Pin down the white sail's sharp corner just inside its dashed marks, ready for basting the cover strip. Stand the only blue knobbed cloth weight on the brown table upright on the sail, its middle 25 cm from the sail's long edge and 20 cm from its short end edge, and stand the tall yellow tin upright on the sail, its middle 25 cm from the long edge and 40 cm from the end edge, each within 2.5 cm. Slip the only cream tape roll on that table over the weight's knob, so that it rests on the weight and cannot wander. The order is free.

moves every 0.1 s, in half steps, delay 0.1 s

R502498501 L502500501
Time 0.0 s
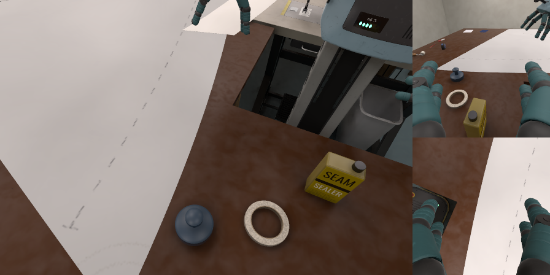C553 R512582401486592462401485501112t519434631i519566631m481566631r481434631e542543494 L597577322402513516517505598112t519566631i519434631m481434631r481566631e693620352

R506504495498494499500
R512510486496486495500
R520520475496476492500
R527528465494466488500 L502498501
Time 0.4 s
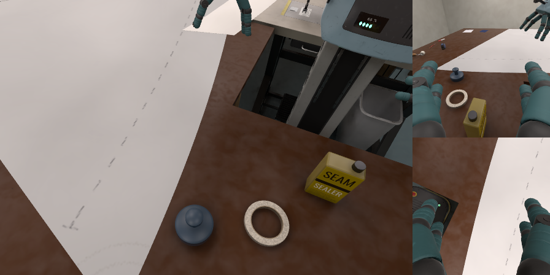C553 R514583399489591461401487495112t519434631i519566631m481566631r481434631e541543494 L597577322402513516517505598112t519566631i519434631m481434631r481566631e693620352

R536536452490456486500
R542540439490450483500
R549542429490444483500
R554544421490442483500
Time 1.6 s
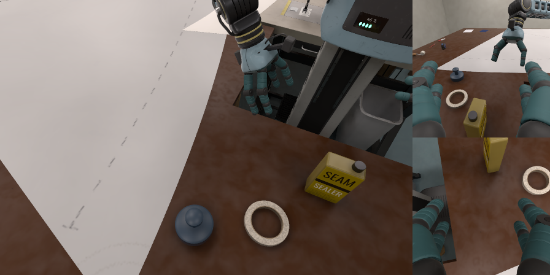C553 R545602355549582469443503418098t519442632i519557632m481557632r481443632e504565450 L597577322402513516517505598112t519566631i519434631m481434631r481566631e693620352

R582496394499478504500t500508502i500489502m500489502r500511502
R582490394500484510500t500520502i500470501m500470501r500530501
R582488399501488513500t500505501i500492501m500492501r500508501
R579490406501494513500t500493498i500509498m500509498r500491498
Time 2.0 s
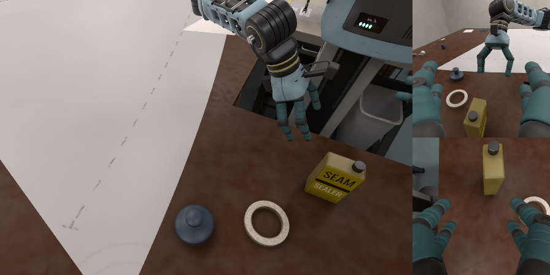C553 R559602336550583477456502410070t519455633i519541634m481541634r481459634e504573422 L597577322402513516517505598112t519566631i519434631m481434631r481566631e693620352

R568504426500496510500
R551518450
R531520473498502503500
R514512490
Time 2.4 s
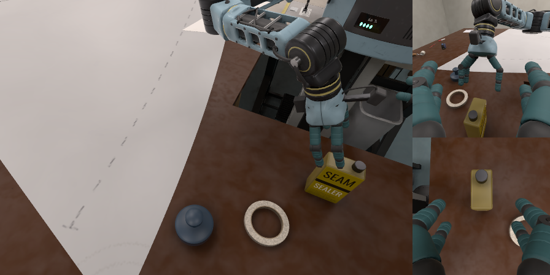C553 R571603323546586480459501409093t519445631i519554632m481554632r481446632e511574402 L597577321402513516517505598112t519566631i519434631m481434631r481566631e693620352

hold
hold
hold
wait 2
R501498503
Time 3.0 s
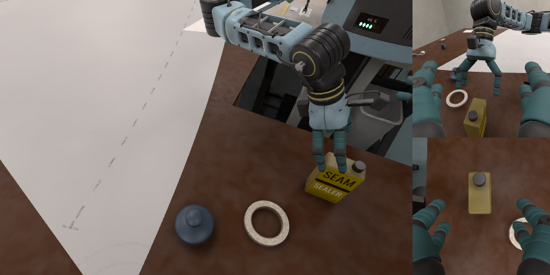C553 R572604323546586479458500409095t519444631i519555631m481555631r481445631e512574401 L597577322402513516517505598112t519566631i519434631m481434631r481566631e693620352

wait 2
R510514500t500505500i500496500m500496500r500504500
R519534496
R532556493t500505500i500496500m500496500r500504500e513516485
R537570489t500504500i500496500m500496500r500504500
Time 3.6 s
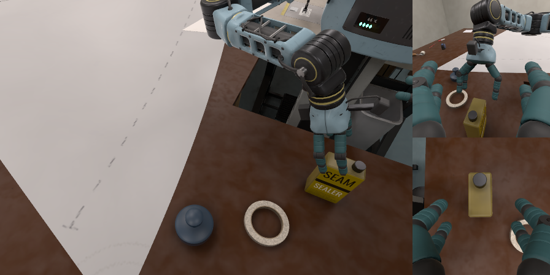C553 R574608322546586479458500409087t519449631i519552631m481552631r481448631e513575400 L597577322402513516517505598112t519566631i519434631m481434631r481566631e693620352

R537568489
R533558491t500513500i500482500m500482500r500518500
R526548491t500505500i500493500m500493500r500507500
R520536492t500498500i500502500m500502500r500498500
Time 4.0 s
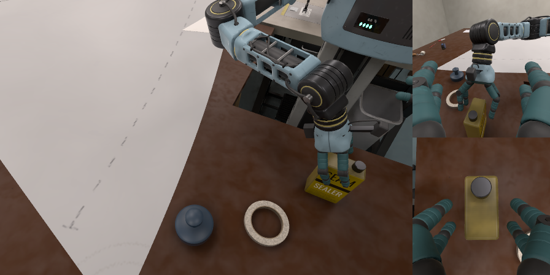C553 R580620320546586479458501409069t519457631i519543632m481543632r481457632e516579397 L597577321402513516517505598112t519566631i519434631m481434631r481566631e693620352

R512524496
R507510500
Rr500498499
Rt500506500i500495499m500496499r500504499
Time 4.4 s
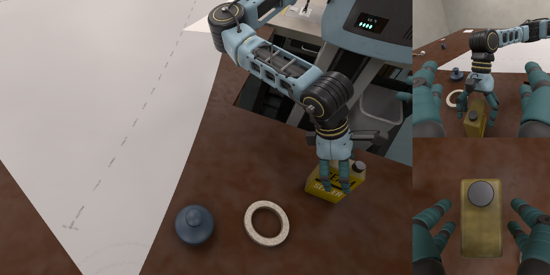C553 R582624319546586479458500409079t519453631i519548632m481548632r481452632e517582396 L597577321402513516517505598112t519566631i519434631m481434631r481566631e693620352

Rt500512500i500490500m500490500r500511500
Rt500512500i500489500m500489500r500512500
Rt500512500i500489500m500489500r500512500
Rt500512500i500489500m500489500r500512500
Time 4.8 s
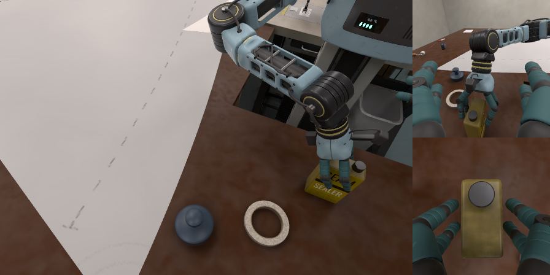C553 R582624319546586479458500409058t519464631i519539632m481539632r481462631e517582396 L597577321402513516517505598112t519566631i519434631m481434631r481566631e693620352

Rt500510500i500488500m500488500r500512500
Rt500505500i500493500m500490500r500505500
Rt500499500i500499500m500499500r500505500
Rt500511497i500484496m500485496r500515496
Rt500522492i500469488m500470488r500530488
R499498502t500530488i500458480m500458480r500541480
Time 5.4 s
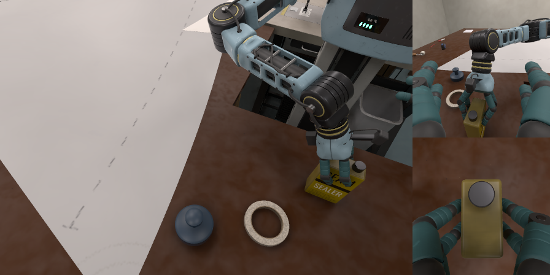C553 R582624319546586479458500409039t519473631i519529631m481529631r481473631e517582396 L597577321402513516517505598112t519566631i519434631m481434631r481566631e693620352

R494488505
R487476508
R480460511
R477450513
R478450514
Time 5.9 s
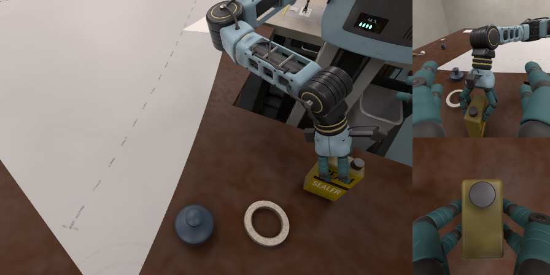C553 R580621320546586479458500409038t519474630i519528631m481528631r481474631e516581397 L597577321402513516517505598112t519566631i519434631m481434631r481566631e693620352

R482460512
R490476508
hold
hold
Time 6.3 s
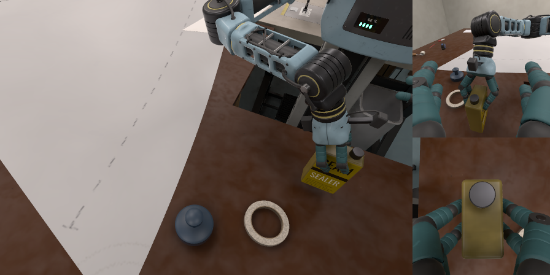C553 R577614321546586479458500409038t519474630i519528631m481528631r481474631e514578399 L597577322402513516517505598112t519566631i519434631m481434631r481566631e693620352

hold
R486494510500506500500
R469490520500514500500
R443486536500524500500
R424482550500532500500
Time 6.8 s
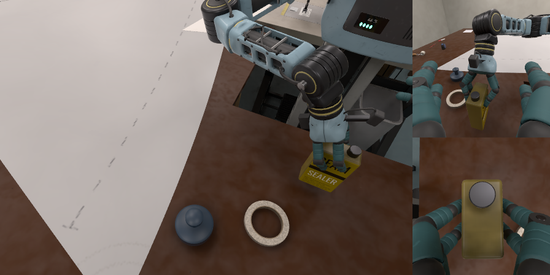C553 R574613322545586477454500411038t519474630i519528631m481528631r481474631e513578401 L597577321402513516517505598112t519566631i519434631m481434631r481566631e693620352

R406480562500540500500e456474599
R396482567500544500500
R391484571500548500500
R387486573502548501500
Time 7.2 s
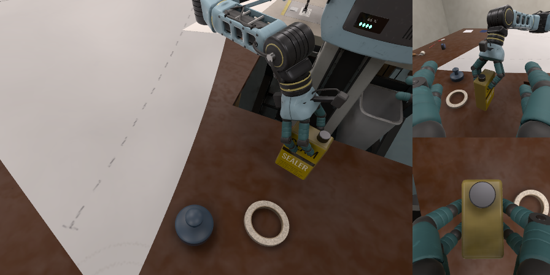C553 R558611332538586467435500424038t519474630i519528631m481528631r481474631e505574419 L597577322402513516517505598112t519566631i519434631m481434631r481566631e693620352

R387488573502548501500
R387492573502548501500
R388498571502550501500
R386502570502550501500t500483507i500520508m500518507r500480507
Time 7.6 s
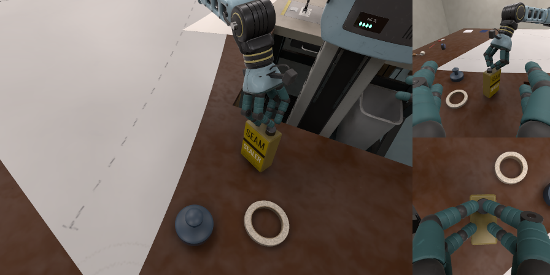C553 R538609344527586457415500447000t519493624i519504623m481506624r481496624e502568442 L597576322402513516517505598112t519566631i519434631m481434631r481566631e693620352

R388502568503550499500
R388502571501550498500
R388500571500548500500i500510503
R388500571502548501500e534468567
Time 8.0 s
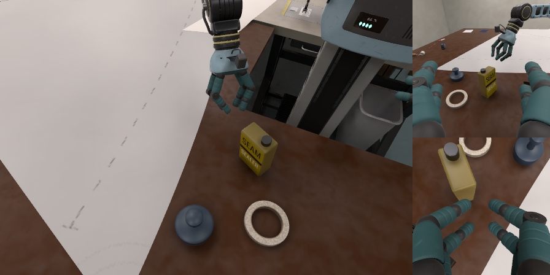C553 R517609357513586451403501476026t519478631i519520630m481520630r481479630e507560460 L597577322402513516517505598112t519566631i519434631m481434631r481566631e693620352

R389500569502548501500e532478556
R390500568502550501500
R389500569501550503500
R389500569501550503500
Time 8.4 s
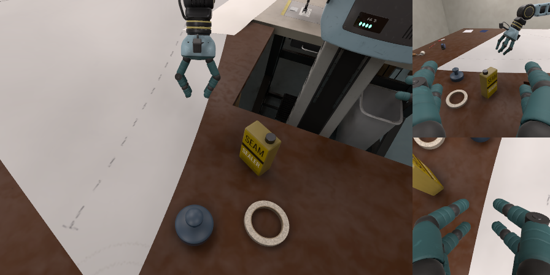C553 R496609369498586449400501506031t519476631i519523631m481523631r481476631e513555472 L597576322402513516517505598112t519566631i519434631m481434631r481566631e693620352

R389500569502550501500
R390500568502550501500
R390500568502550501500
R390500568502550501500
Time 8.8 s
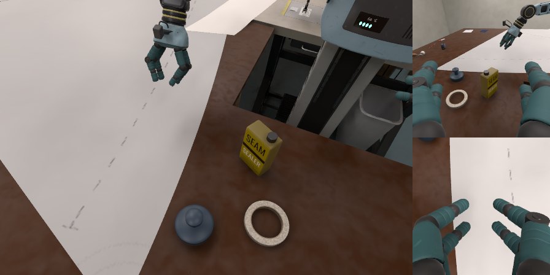C553 R475610382482586453407501536031t519476631i519524631m481524631r481476631e517552476 L597577322402513516517505598112t519566631i519434631m481434631r481566631e693620352

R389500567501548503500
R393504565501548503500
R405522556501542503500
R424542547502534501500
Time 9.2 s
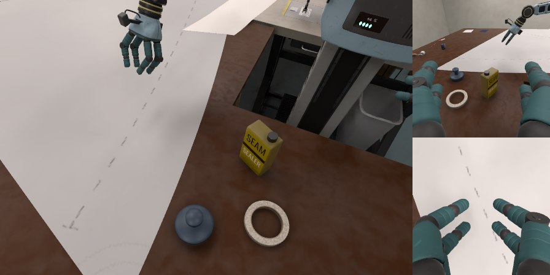C553 R454610394469586460422501562031t519476631i519524631m481524631r481476631e517551476 L597577322402513516517505598112t519566631i519434631m481434631r481566631e693620352

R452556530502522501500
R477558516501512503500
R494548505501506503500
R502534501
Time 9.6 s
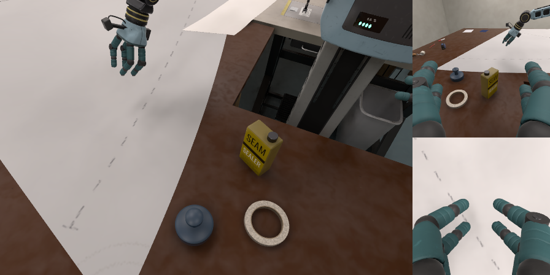C553 R443619401463587466433500574031t519476631i519524631m481524631r481476631e515553474 L597577322402513516517505598112t519566631i519434631m481434631r481566631e693620352

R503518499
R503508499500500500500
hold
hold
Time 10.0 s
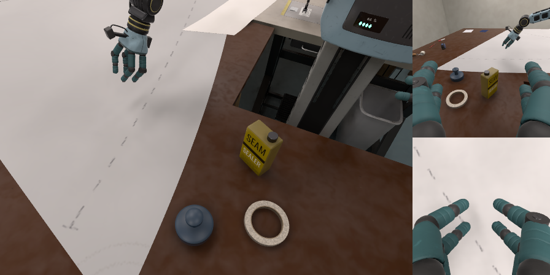C553 R443624401462586467434500575031t519476631i519524631m481524631r481476631e514553472 L597577322402513516517505598112t519566631i519434631m481434631r481566631e693620352

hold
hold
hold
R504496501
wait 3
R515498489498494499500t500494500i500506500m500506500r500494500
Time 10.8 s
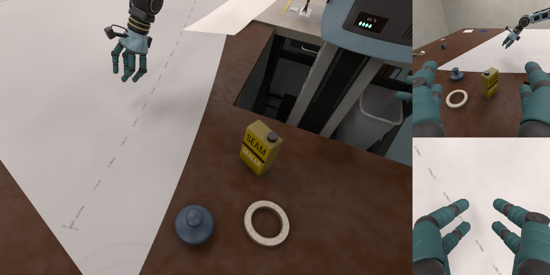C553 R443624401462586467434500575031t519476631i519524631m481524631r481476631e514553473 L597577322402513516517505598112t519566631i519434631m481434631r481566631e693620352

R530496474497486498500t500482500i500518500m500518500r500482500
R549492456495476494500t500471500i500529500m500529500r500471500e501510503
R565490445495468494500t500465500i500536500m500536500r500464500
R581486432493460493500t500477500i500528500m500528500
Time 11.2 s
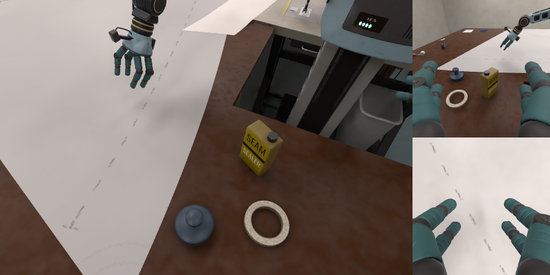C553 R449623395468586462427503568074t519454632i519544632m481544632r481456632e514554473 L597577322402513516517505598112t519566631i519434631m481434631r481566631e693620352

R594484424494454491500t500487499i500516499
R602482419494450491500i500506499m500506499
R606478420496446492500t500504499i500495499m500495499r500505500
R608476424496446495500t500509499i500491499m500490499r500505500
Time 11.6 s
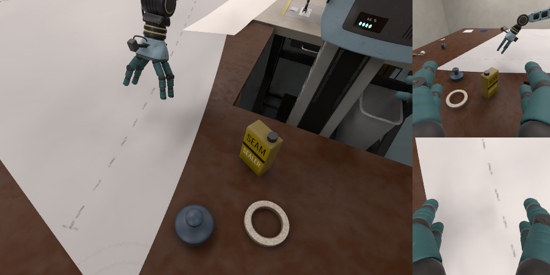C553 R465621381484586452411508545112t519435631i519565632m481565632r481435631e513555472 L597577322402513516517505598112t519566631i519434631m481434631r481566631e693620352

R610472428498446496500t500504500i500496500m500494500r500505500
R611470431499446497500t500504500i500496500m500496500r500505500
R612468432500444500500i500499500m500499500r500501500
R615464436502444501500t500510501i500487502m500487502r500512502
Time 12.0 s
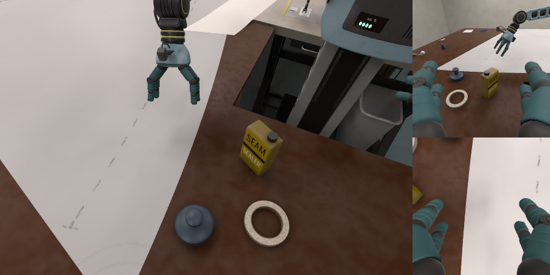C553 R485616368502586449401510513099t519442631i519558631m481557631r481442631e511557468 L597577322402513516517505598112t519566631i519434631m481434631r481566631e693620352

R618462441503444502500t500501500i500498500m500498500r500502500
R619458446504444505500t500509501i500487501m500486501r500515501
R619456451504444508500t500497500i500504499m500504499r500497499
R618454455506444512500r500496499
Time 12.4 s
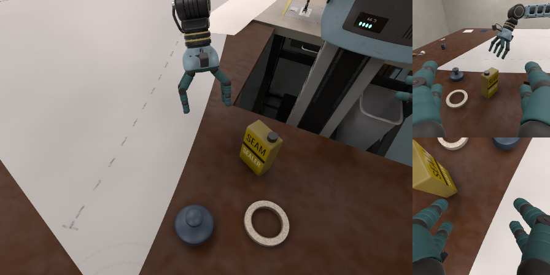C553 R506609357517588455403507478083t519450632i519549633m481548633r481451632e507561460 L597577322402513516517505598112t519566631i519434631m481434631r481566631e693620352

R616454461508446513500t500495499
R609462465508450513500m500504499e482518413
R596476469506458512500e488510419
R571500474504470508500
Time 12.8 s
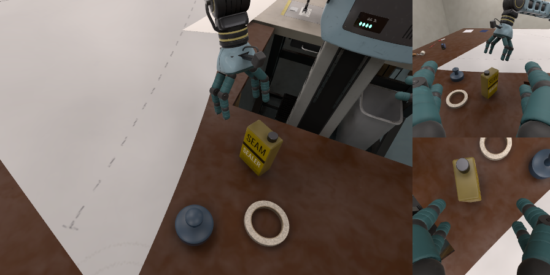C553 R526602350523591466414502448094t519445631i519555632m481555631r481445631e503565446 L597577322402513516517505598112t519566631i519434631m481434631r481566631e693620352

R548516480502484504500
R522518489
R509510497498498499500
hold
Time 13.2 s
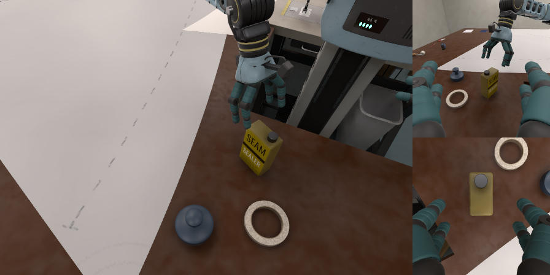C553 R534604347523592469420500440094t519445631i519555632m481555631r481445631e502566437 L597577321402513516517505598112t519566631i519434631m481434631r481566631e693620352

hold
hold
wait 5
R505516496t500505500i500496500m500495500r500504500
R510534490
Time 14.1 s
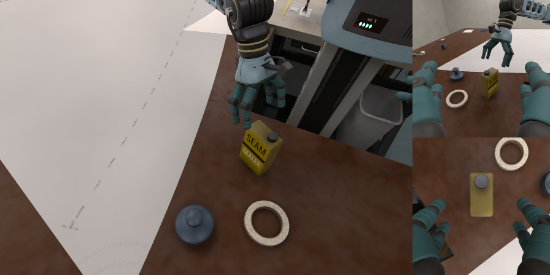C553 R534604347524592469420500440094t519445631i519555632m481555631r481445631e502567437 L597577322402513516517505598112t519566631i519434631m481434631r481566631e693620352

R515556481t500505500m500495500r500504500
R519568479t500503500i500496500m500496500r500505500
R519566479t500502500i500496500
R517556482t500503500i500497500m500496500
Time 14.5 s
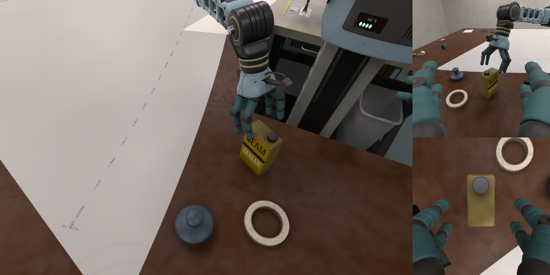C553 R536613344524592469420501440085t519451631i519551631m481550631r481449631e502570434 L597577322402513516517505598112t519566631i519434631m481434631r481566631e693620352

R515546486499502502500t500510500i500487500m500485500r500514500
R510536490t500501500i500499500m500499500r500501500
R507522493t500497500m500503500
Rt500495500
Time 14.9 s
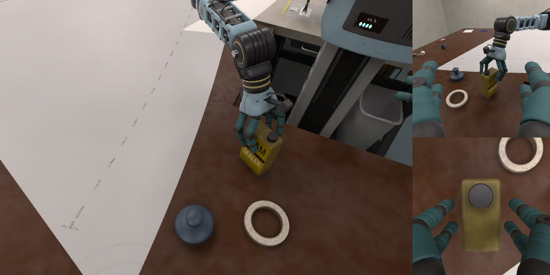C553 R539623341523592469420500440070t519457631i519543632m481541631r481458631e503573431 L597577322402513516517505598112t519566631i519434631m481434631r481566631e693620352

R502502501
Rt500506500i500495500m500494500r500506500
Rt500512500i500489500m500489500r500511500
Rt500512500m500489500r500511500
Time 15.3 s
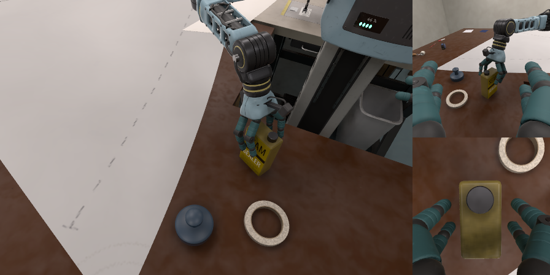C553 R539624340523592469420500440077t519453631i519547632m481547631r481454631e503574430 L597577322402513516517505598112t519566631i519434631m481434631r481566631e693620352

Rt500512500i500489500m500489500r500511500
Rt500512500i500489500m500488500r500512500
Rt500510500i500488500m500488500r500512500
Rt500505500i500494500m500495500r500505500
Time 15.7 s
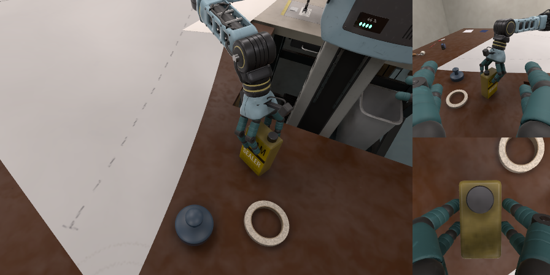C553 R539624340523592469420500440048t519469631i519534632m481533631r481467631e503574430 L597577322402513516517505598112t519566631i519434631m481434631r481566631e693620352

Rt500499500m500499500
Rt500512497i500484496m500483496r500516496
Rt500522492i500468488m500468488r500532488
R502496501t500530487i500459479m500458479r500542478
R502478501t500529488r500541479
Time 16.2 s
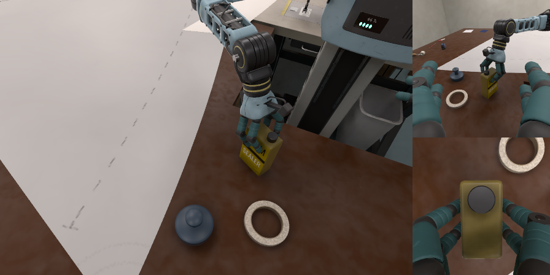C553 R539624340523592469420500440039t519473631i519528631m481528631r481473631e503574430 L597577322402513516517505598112t519566631i519434631m481434631r481566631e693620352

R502458501t500528489i500459480
R502444501t500527489
R503442502
R502458504
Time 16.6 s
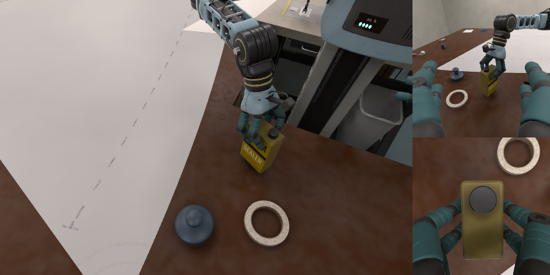C553 R539619340523592469420500440038t519474630i519528631m481528631r481474631e503572430 L597577322402513516517505598112t519566631i519434631m481434631r481566631e693620352

hold
R502492501
hold
R502496501
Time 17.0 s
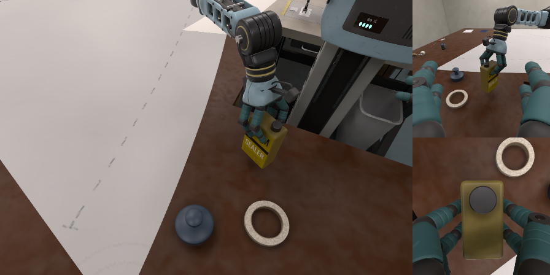C553 R539614340523592469420500440038t519474630i519528631m481528631r481474631e503571430 L597577322402513516517505598112t519566631i519434631m481434631r481566631e693620352

R499496504
R488492511500504500500
R474488521500512500500
R453484533500522500500
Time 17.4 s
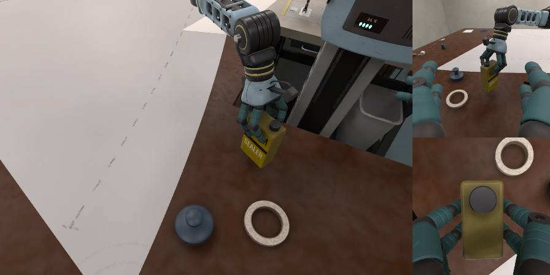C553 R538613341523592469419500442038t519474630i519528631m481528631r481474631e502571431 L597577321402513516517505598112t519566631i519434631m481434631r481566631e693620352

R432482546500530500500
R414480558500538500500
R401480566500544500500
R396482570500546500500
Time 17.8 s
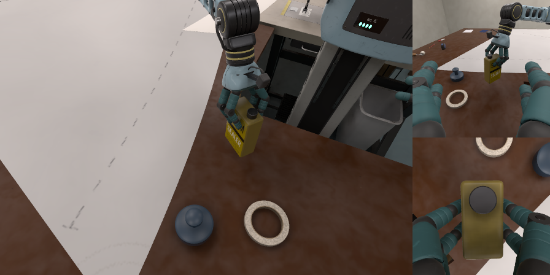C553 R525611349516592464409500459038t519474630i519528631m481528631r481474631e502567442 L597577322402513516517505598112t519566631i519434631m481434631r481566631e693620352

R394486570502546501500
R394490570502546501500
R395492568502548501500
R396496570501548503500
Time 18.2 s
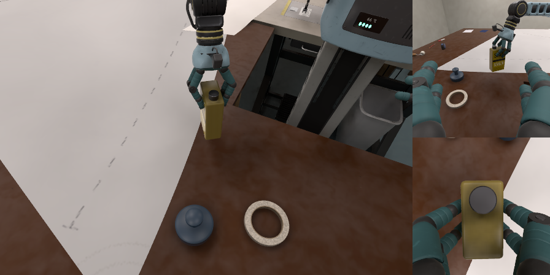C553 R505609362506592461401501487038t519474630i519528631m481528631r481474631e506561458 L597577322402513516517505598112t519566631i519434631m481434631r481566631e693620352

R396496570501548503500e522486549
R394496570500548500500e522488542
R394496570500548500500
R394498570502548501500
